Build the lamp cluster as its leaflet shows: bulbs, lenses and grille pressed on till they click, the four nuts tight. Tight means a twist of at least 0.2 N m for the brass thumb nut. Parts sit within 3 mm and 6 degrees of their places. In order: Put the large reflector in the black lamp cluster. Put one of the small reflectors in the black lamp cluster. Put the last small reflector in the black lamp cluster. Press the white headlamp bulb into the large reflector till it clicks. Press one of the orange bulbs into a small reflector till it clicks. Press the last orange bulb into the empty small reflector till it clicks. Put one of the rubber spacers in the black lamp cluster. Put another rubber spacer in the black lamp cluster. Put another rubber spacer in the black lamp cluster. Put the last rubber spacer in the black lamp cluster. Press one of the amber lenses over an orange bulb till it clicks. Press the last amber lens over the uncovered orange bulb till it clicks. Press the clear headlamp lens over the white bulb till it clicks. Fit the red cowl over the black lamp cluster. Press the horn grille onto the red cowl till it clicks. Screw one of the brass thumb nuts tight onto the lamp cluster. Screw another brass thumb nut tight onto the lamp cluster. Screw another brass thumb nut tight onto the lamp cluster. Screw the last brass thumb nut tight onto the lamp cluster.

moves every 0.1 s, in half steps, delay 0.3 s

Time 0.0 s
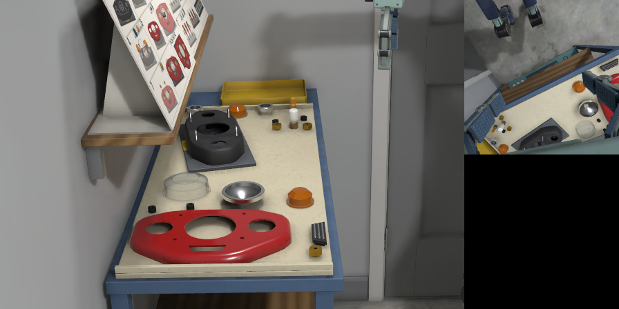C523 R580623656499600500472500404138e667566657

hold
B505499505
B517496517
B532493532
B544492544
B552491551
B552490551
B546491546
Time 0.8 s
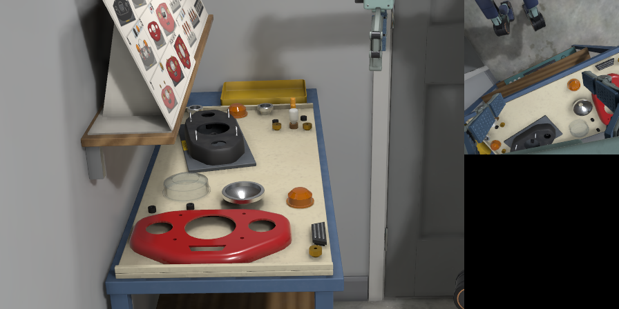C523 R574623654499600500476500403138e661566659

B535493535
B519496519
hold
hold
hold
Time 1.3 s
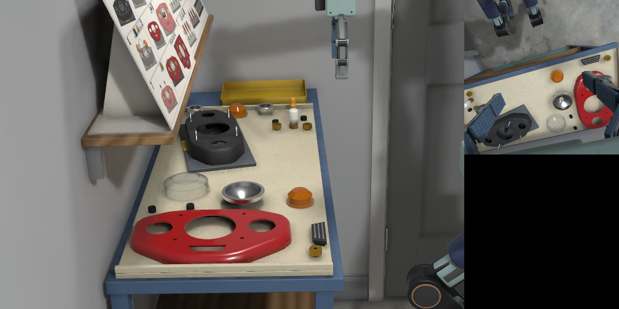C523 R551624644500600500494500400138e637566665

hold
hold
R478522497500496506493
R453544493499490511485
R435564491501486515500
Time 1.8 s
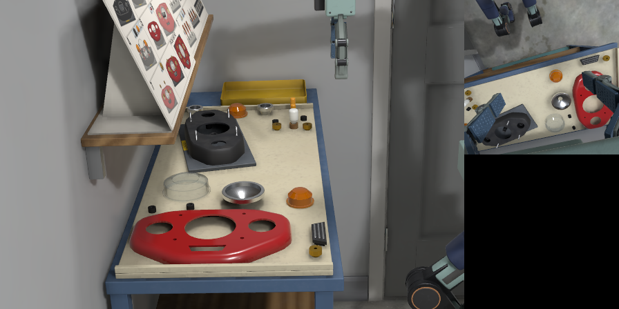C523 R552623644499600500494500400138e636566665

R425574490500484519491
R418574490499484522500
R414574489499484522500
R412574490497484522500
R415572491497484522500
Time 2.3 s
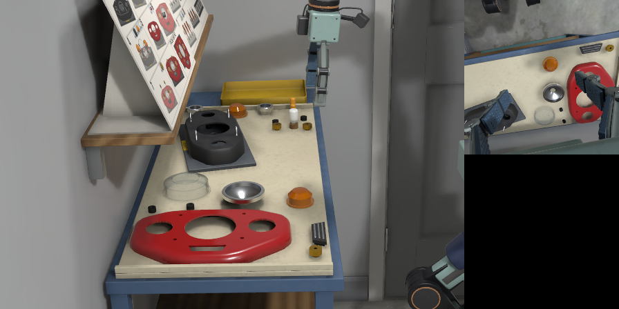C523 R537638642488599499505500400120e631567664

R416572491495484523500
R418576490495484523500
R425576490495484521500
R435572491496486518500
R456564494496490514500
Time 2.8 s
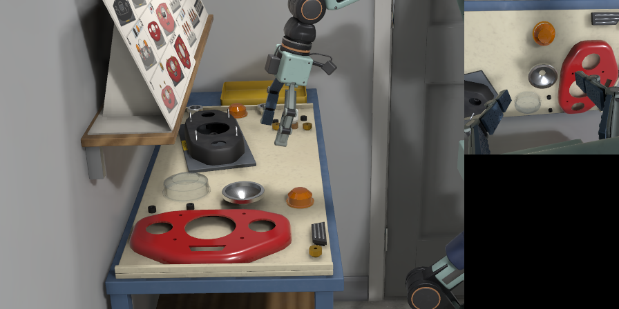C523 R513658639470595493521500402120e619570662

R477554495
R490532497
R497510499
hold
hold
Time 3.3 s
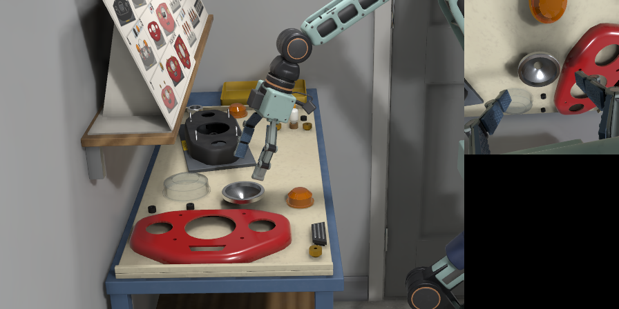C523 R501675637461591488529500404120e607576661

R494516500
R487534498
R482544498501500502500
R485542499
R491532499
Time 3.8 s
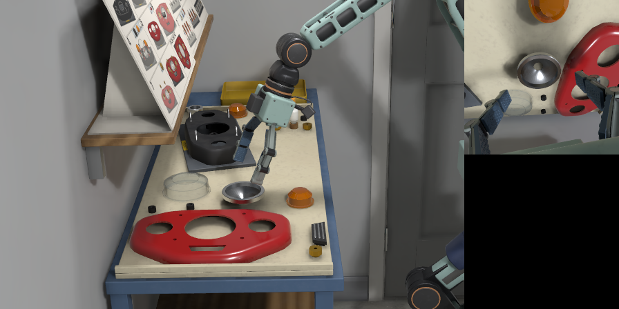C523 R500678637460591488529500404120e606576661

R496522499
R497512499498500501500
hold
hold
R502498499500500500464
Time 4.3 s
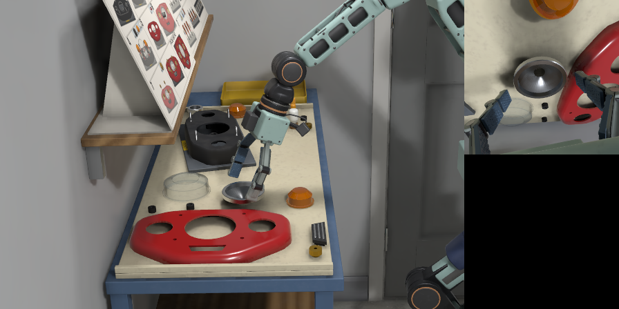C523 R497687637460591488529500404120e600580660

hold
R500500500
hold
hold
hold
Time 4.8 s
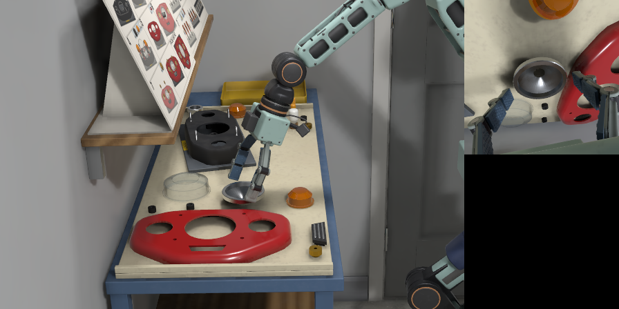C523 R497687637459591487529500404106e600580660

hold
hold
R500498500
R504482501
R507466502
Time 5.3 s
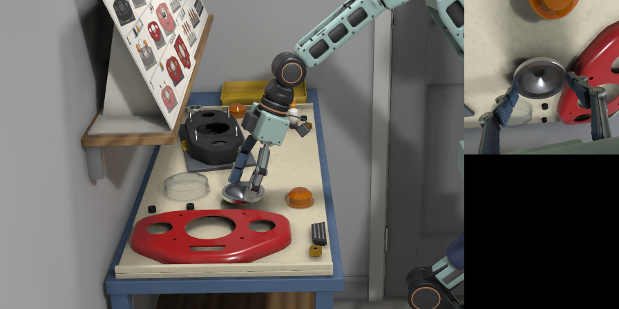C523 R497687637459591487529500404094e600580660

R507474502
hold
R498500501
hold
R499498503
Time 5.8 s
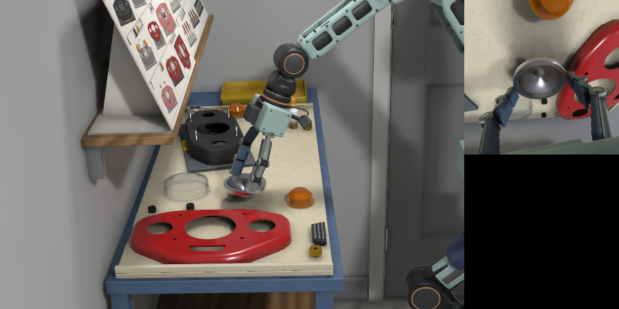C523 R498682637459590487529500404094e602578661

R498486518500502500500
R492474537
R482468565500504500500
R475470587500506500500
R474470598500506500500
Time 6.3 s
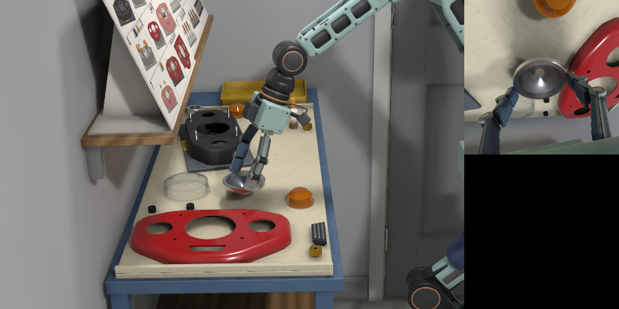C523 R497680640459591488528500404094e603578661

R476474601500506500500
R479480605500506500500
R483486605500506500500
R484490607501506502500
R483492605501506502500
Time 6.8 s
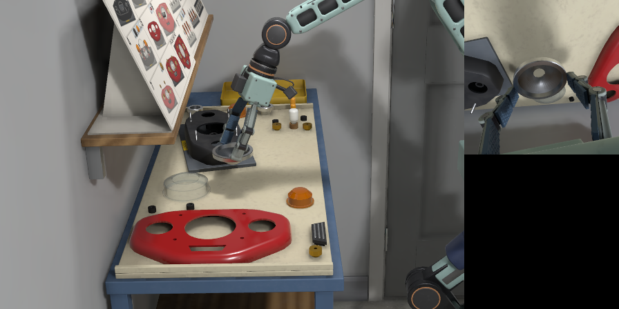C523 R492672662459591490524500403094e602578670

R477492605501508502500
R471490605500508500500
R467490602502506499500
R465494601501506502500
R470504597501506502500
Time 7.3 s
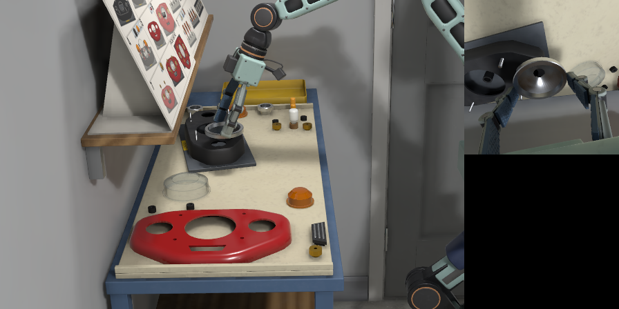C523 R486669693458590492518499402094e598581680

R478514590501506502500
R487524560501504502500
R495530534
R498524511
hold
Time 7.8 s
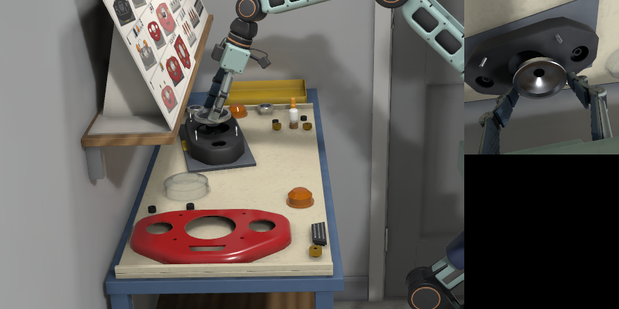C523 R479669717458591494513500401094e589592692

hold
hold
R501512502
R501524502
R501528502
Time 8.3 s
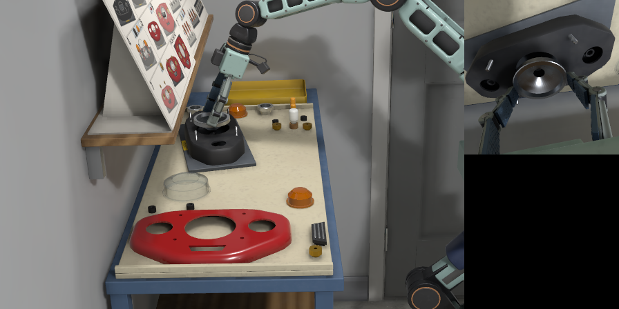C523 R478674721457590495512500401094e588594694

R502522499
hold
R502512499
hold
hold
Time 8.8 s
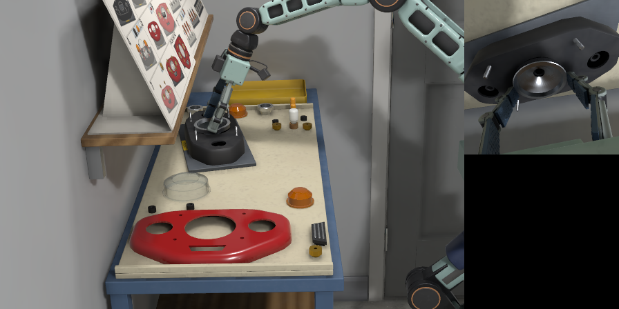C523 R478678722457590495512500401094e587595695

R500508500
R498504501
R499502498
R501502496
R502502495
R504500499
R504498501
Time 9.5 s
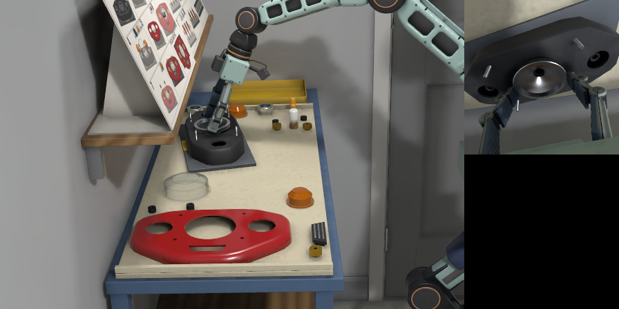C523 R478678722457590495512500401094e587595695

R503500503
R499500504499500498500
R498500505
R496500501
R496500499
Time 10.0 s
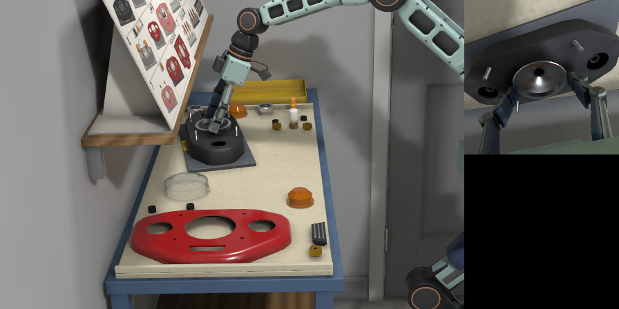C523 R478678721457590495512500401094e588594695

R497500499
R502500499
R502504499
R502506499
hold
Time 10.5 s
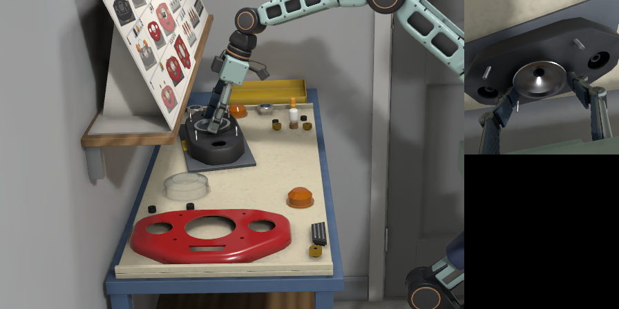C523 R478679722458591495512500401094e587596695

hold
hold
hold
R499502498500500500514
R499502498500500500509
hold
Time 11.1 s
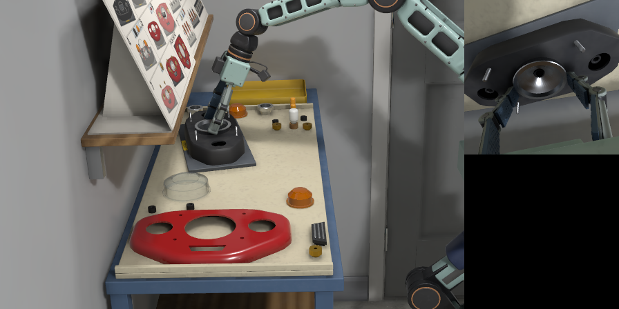C523 R478679722458590495512500401094e587595695

hold
hold
hold
R505476502
R508456506500502500487
R505450520499510504500
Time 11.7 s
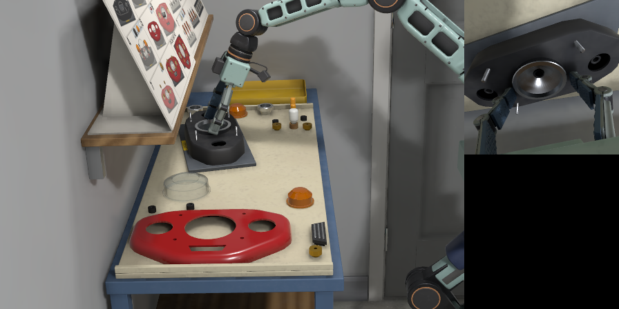C523 R478679721458590495512500401103e587595695

R499462534500518506471
R492474556499526511500
R488482570500532513474
R489492580501536515500
R491494579503536514500
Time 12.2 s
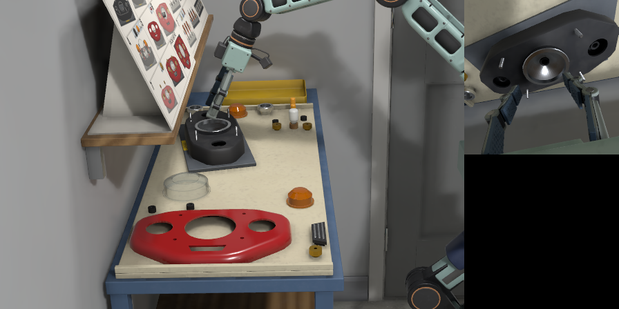C523 R479669727454589499503500400075e590592694

R491494579505534513500
R491490577505534513500
R491492579506536513500
R493496578506536513500
R491508577508534512500
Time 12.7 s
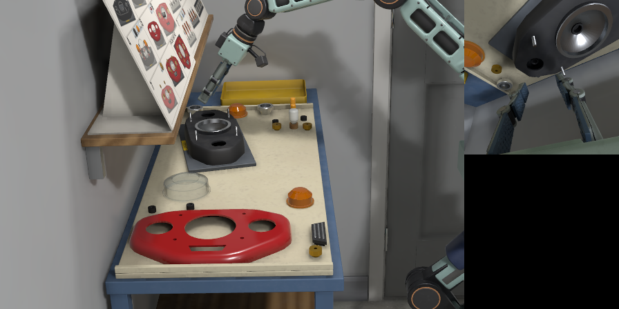C523 R476667748445582516471500404056e590593696

R486520577508534512500
R475526568508534512500
R469530557510532509500
R473536539508520506500
R481540519503508503500
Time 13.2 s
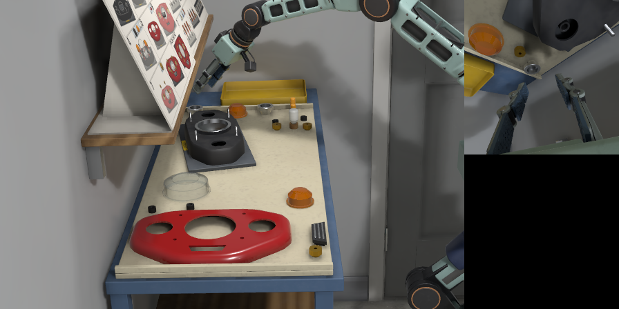C523 R473669769446574539441499419056e584599695

R492526509
R496510501
R499500498503500501500
hold
hold
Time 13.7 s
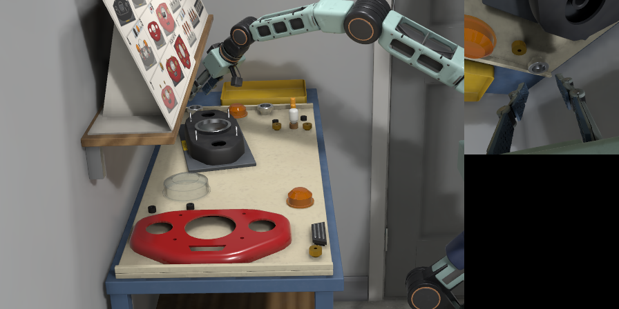C523 R468676777448571548432500427056e575611694

R501500502
hold
hold
R501500502
hold
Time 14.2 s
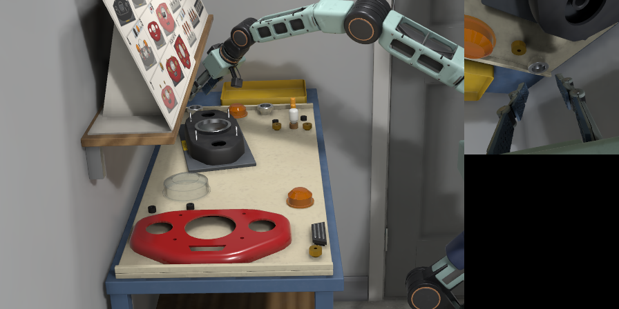C523 R468676777448570549431500427056e575611694

hold
hold
R495516504
R490532508
R489542510
R489536510
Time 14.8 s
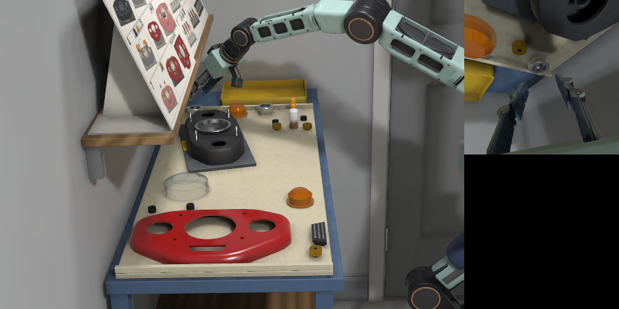C523 R468677777448570549432500427056e575611694

R492528509
R494522506
hold
R498502501
hold
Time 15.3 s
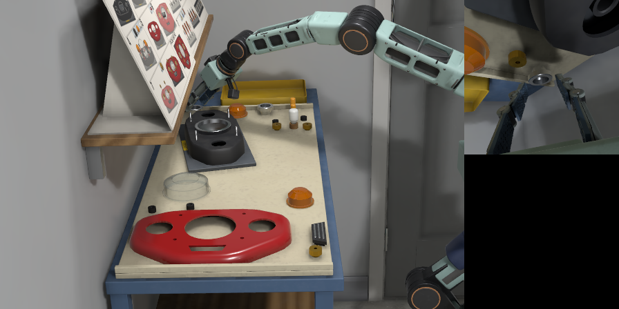C523 R465686780448570549432500427056e572618697

R500500500500500500478
hold
hold
hold
hold
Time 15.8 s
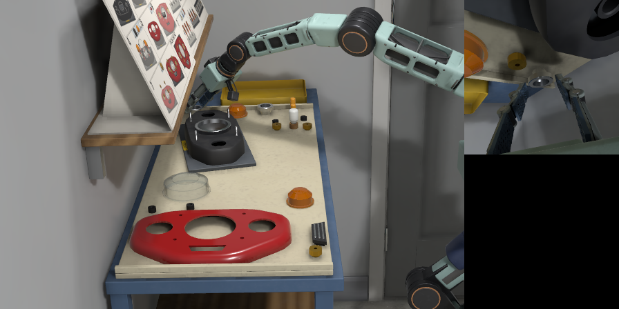C523 R465687780448570549432500427052e571619697

hold
R502498499
R507482496
R509468490
R506474492
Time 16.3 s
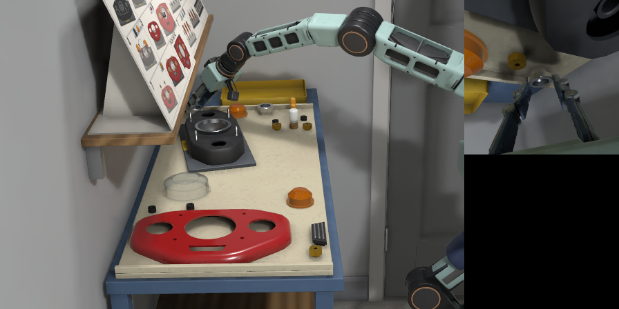C523 R465687780448570549432500427044e571619697

hold
R501502502
hold
R501496497
R506484485500498500500
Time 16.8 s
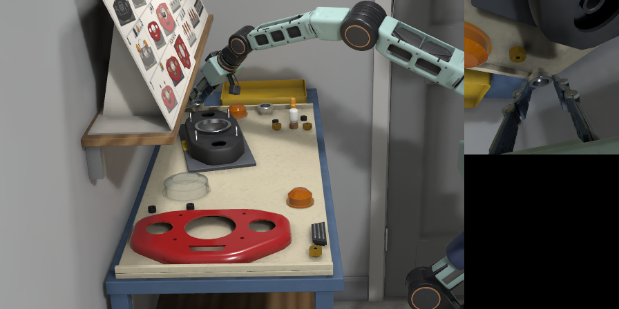C523 R466682778448570549432500427044e573615695

R510468469
R515456444500496500500
R521456425499494498500
R525460419499494498500e530438439
R528466421499494498500
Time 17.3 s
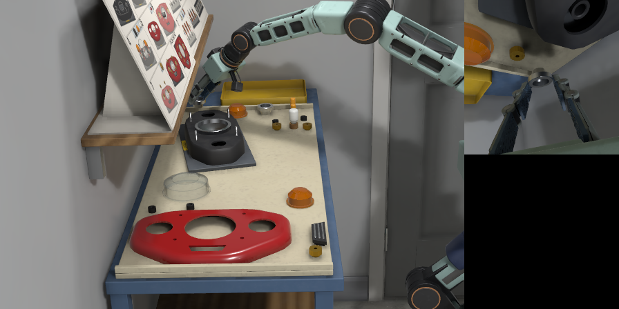C523 R468678774447570548433500426044e574611693

R526482421499494498500
R523502426499496498500
R513520451499498498500
R505528477499498498500
R501520491
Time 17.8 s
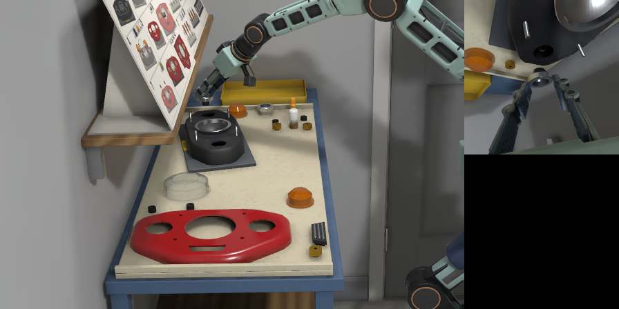C523 R475669752444570545437500422044e583594678

R501506497
hold
hold
R498510501
R498518501
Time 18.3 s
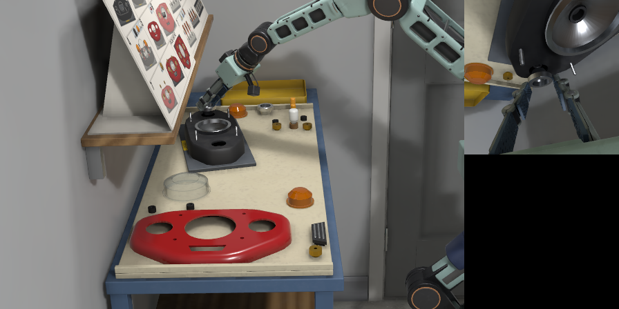C523 R476674747444571544438500421044e584593674

R498522501
R500520500
hold
hold
hold
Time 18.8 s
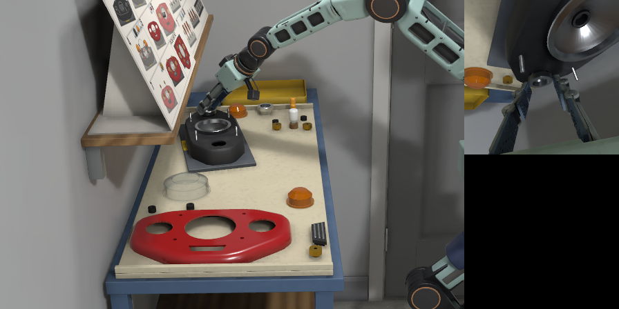C523 R476677747444571544438500421044e583594674

R500500500
hold
hold
R499500498
hold
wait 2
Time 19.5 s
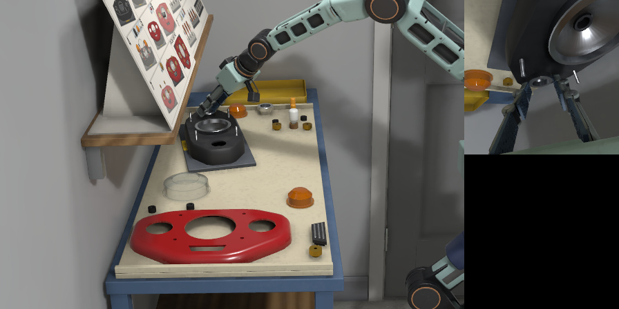C523 R476678747444571544438500421044e583594674

R500500500500500500515
R500500500500500500509
hold
hold
hold
hold
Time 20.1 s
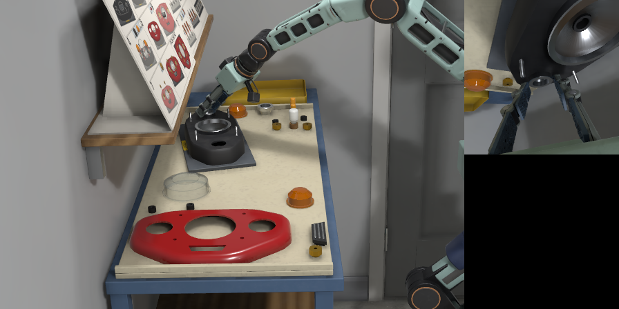C523 R476678747444571544438500421047e583594674

R507478496
R516458490500502500506
R529450498496510495500
R541462514490522489513
R558474539484534484500
R573484559478544480505
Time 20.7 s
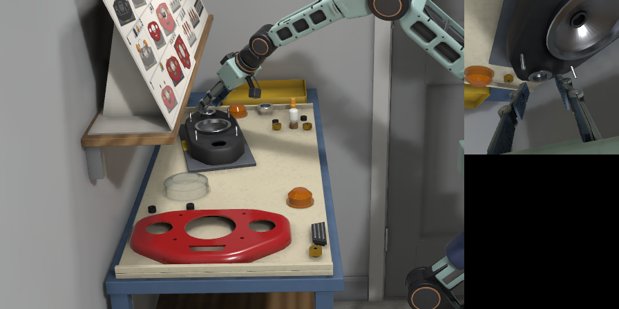C523 R478673746444570544438500422055e585592672

R580494572475548481500
R583500575473548482500
R585498574471548484500
R578500568470548487500
R570512561471544491500
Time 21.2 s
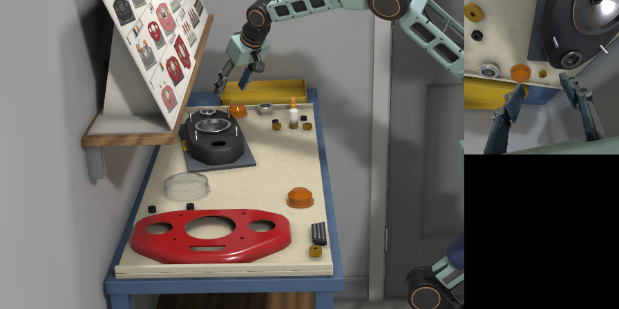C523 R494667757470584545416499445069e584593674

R556528551477536493500
R533542533486522496500
R511546513496508499500
R501530504
R498508501500500500500
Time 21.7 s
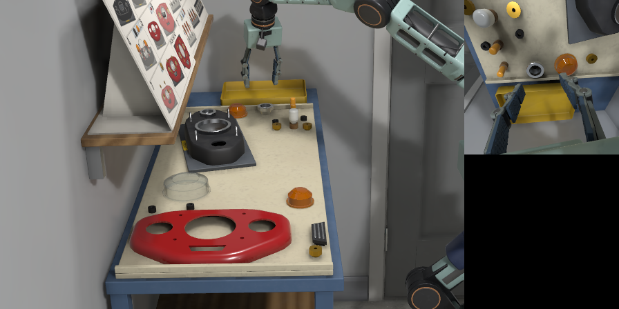C523 R512668773494595530402499481070e580602694

R500500500
hold
R500502500
R499516503
R499532504
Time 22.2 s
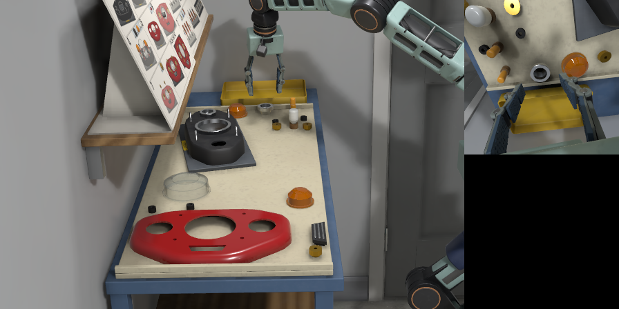C523 R515676776496597526401500488070e579605696

R500542506
R500540506
R499534504
R499522503
R500510500
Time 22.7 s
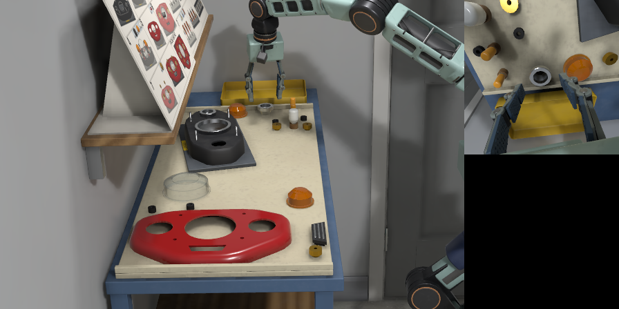C523 R515682777496597526401500488070e578607697

hold
hold
R500498500500500500464
hold
hold
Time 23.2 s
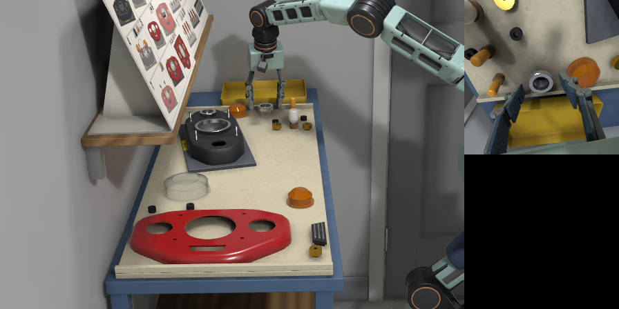C523 R515687778497597526401500488070e577608697

hold
hold
hold
hold
hold
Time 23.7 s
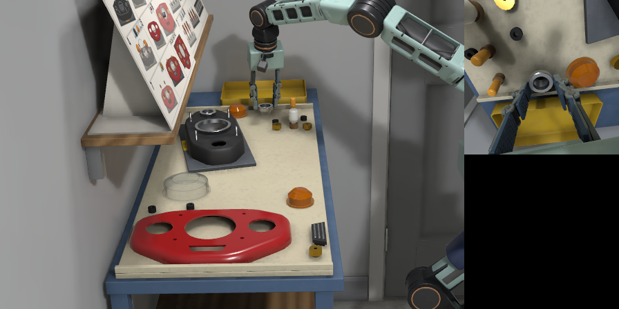C523 R515687778496597526401500488045e578608697

R500498500
R499482498
R501466496
R501472496
hold
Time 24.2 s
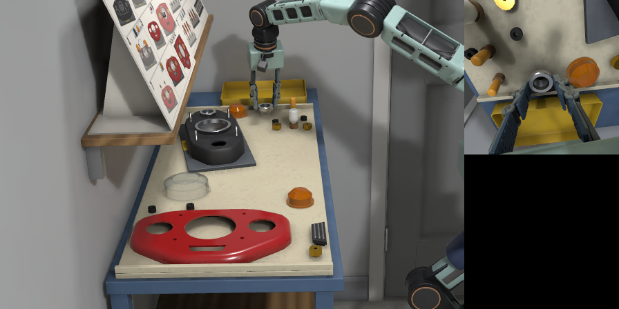C523 R515686778497597526401500488044e578608697

hold
hold
R505486484500492500500
R506470462500482500500
R503462435500474500500
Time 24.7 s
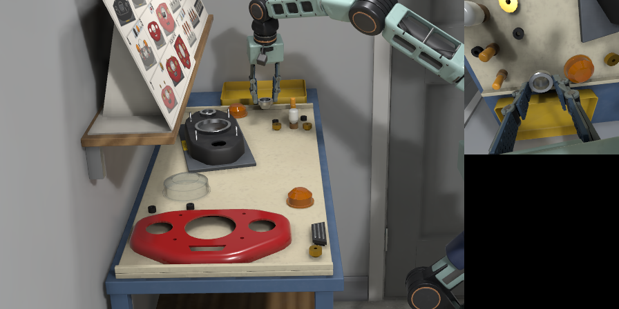C523 R515682777497597526401500488044e578607697

R495470419500468500500
R477478415499464498500e518464449
R460484414499464498500
R449492418499464498500
R445492420500462500500
